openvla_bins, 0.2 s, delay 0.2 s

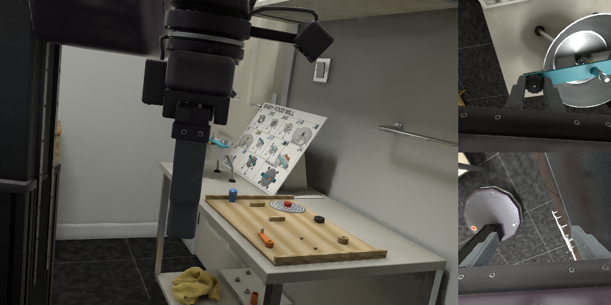R -36 39 371, -13 97 18, 3 19 -98, 110. L -91 -79 1534, -14 98 18, 15 19 -97, 25. Base. Camera 360, 13 -97 -18

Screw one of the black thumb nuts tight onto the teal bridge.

128 128 128 128 128 128 255 128 128 128 126 139 130 0 128 128 128
